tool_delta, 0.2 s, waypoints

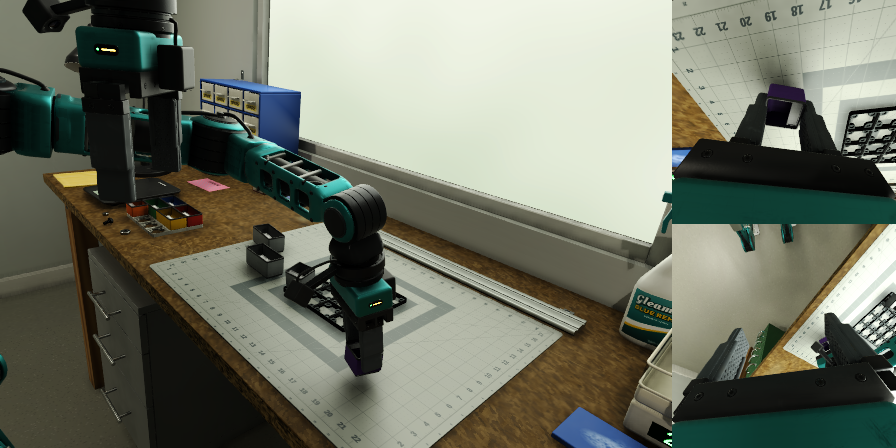R -172 121 416, 0 100 0, 5 0 100, 94. L 70 387 527, 16 99 6, -37 0 93, 40. Camera 436, 3 36 93, 100 -8 0

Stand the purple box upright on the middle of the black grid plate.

R500500500 L482537483501501502492
